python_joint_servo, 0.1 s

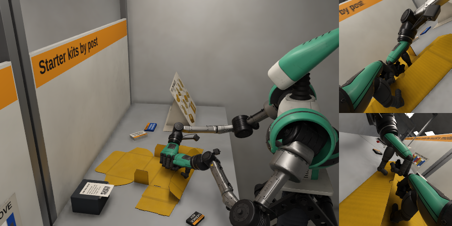R joints 44 17 -37 67 90 -71 -74, 520 -1 12, 1 38 -93, 0 93 38, 7, tips 10 17 106, 20 35 72, 6 44 74, -10 40 66, -21 39 60. L joints 34 40 -61 118 -5 -53 59, 487 24 40, 41 -16 -90, -84 31 -44, 7, tips 18 -18 106, 20 -35 72, 6 -43 74, -10 -40 66, -21 -39 60. Torso joints 298. Base. Camera 190 1162 809, 26 -89 -38, -96 -28 0
right.servo_j([0.764, 0.304, -0.643, 1.174, 1.576, -1.236, -1.297])
right.gripper.move(0.007)
right.move_thumb(0.010, 0.017, 0.106)
right.move_index(0.020, 0.035, 0.072)
right.move_middle(0.006, 0.044, 0.074)
right.move_ring(-0.010, 0.040, 0.066)
right.move_little(-0.021, 0.039, 0.060)
left.servo_j([0.594, 0.691, -1.065, 2.053, -0.084, -0.920, 1.028])
left.gripper.move(0.007)
left.move_thumb(0.018, -0.018, 0.106)
left.move_index(0.020, -0.035, 0.072)
left.move_middle(0.006, -0.043, 0.074)
left.move_ring(-0.010, -0.040, 0.066)
left.move_little(-0.021, -0.039, 0.060)
torso.move(0.298)
base.move(0.000, 0.000, 0.000)

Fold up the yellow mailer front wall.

right.servo_j([0.754, 0.289, -0.633, 1.128, 1.598, -1.234, -1.334])
right.gripper.move(0.008)
right.move_thumb(0.016, 0.016, 0.107)
right.move_little(-0.021, 0.038, 0.059)
left.servo_j([0.592, 0.678, -1.067, 2.012, -0.103, -0.890, 1.035])
left.gripper.move(0.008)
left.move_thumb(0.016, -0.016, 0.108)
left.move_index(0.020, -0.035, 0.073)
torso.move(0.297)
